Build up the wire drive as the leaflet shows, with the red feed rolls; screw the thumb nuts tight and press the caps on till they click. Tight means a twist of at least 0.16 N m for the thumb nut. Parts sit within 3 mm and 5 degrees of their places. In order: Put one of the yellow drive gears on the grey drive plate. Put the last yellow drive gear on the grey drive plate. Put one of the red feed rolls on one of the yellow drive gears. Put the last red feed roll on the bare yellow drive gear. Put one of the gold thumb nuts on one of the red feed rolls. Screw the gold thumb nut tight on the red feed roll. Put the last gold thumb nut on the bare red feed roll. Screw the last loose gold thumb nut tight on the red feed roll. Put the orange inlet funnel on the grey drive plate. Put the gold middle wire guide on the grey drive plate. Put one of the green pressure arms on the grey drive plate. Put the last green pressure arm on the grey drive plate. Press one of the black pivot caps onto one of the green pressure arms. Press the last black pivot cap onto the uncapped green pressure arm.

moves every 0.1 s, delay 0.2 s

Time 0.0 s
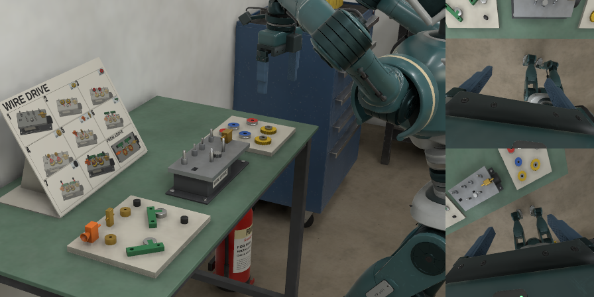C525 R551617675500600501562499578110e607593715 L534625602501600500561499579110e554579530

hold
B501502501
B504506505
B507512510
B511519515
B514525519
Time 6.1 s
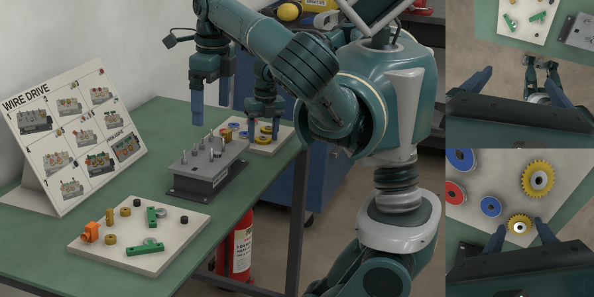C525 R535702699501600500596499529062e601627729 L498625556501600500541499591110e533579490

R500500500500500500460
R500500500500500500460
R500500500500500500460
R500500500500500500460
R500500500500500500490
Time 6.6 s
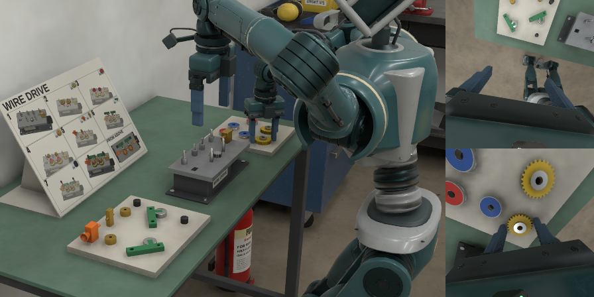C525 R535702699501600500596499529052e601627729 L498625556501600500541499591110e533579490

R500500500500500500490
R500499500500500500490
R500493500
R500485500
R500475500e503489501
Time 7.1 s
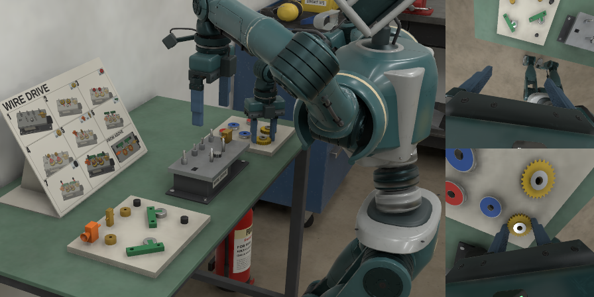C525 R535702699501600500596499529047e601627729 L498625556501600500541499591110e533579490

R501469500
R500472500
R500481500
R500490499
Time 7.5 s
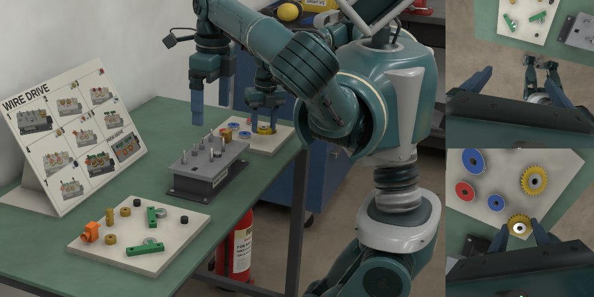C525 R535692699500600500596500529047e603623730 L498625556501600500541499591110e533579490

hold
R500500500
hold
hold
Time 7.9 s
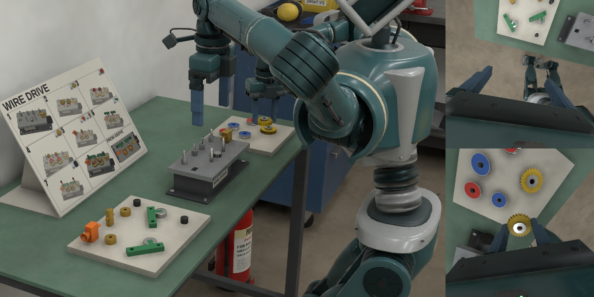C525 R535687699501600500596499529047e604622730 L498625556501600500541499591110e533579490

hold
R499492499
R497483496
R491474486
R484471474
R476478463500501500500e461486495
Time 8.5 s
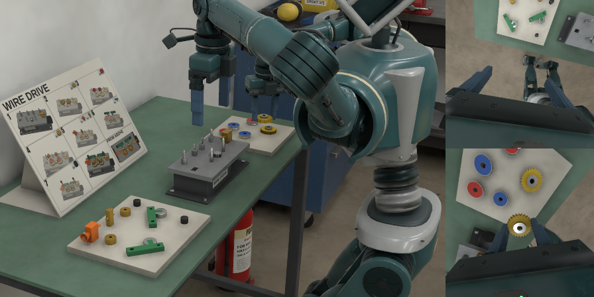C525 R535684698500600500596500529047e603621730 L498625556501600500541499591110e533579490

R472489457
R471496455500501500500
R471499455
R472500455
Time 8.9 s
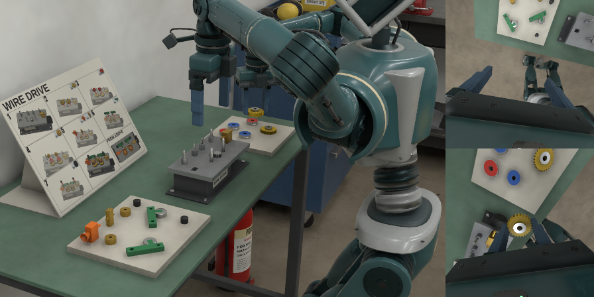C525 R526675683501600500596499528047e587616727 L498625556501600500541500591110e533579490

R472499454
R472499454500501501500e455493472
R472499454
R471499454500501500500
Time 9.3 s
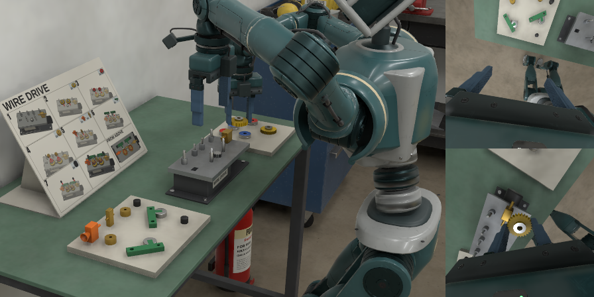C525 R514674663501600500596499527047e566615717 L498625556501600500541500591110e533579490

R472500456
R477502464
R483504474
R490506485
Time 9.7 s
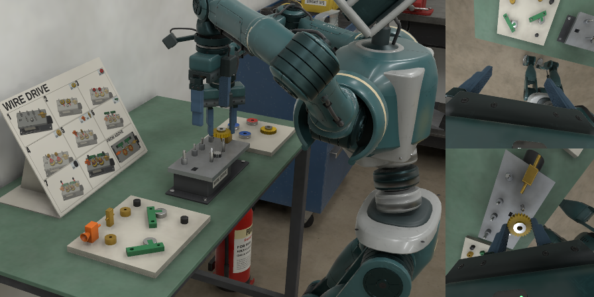C525 R502674642501600501597498526047e548613702 L498625556501600500541500591110e533579490

R496506494
R500505499
R500504500
R500502500
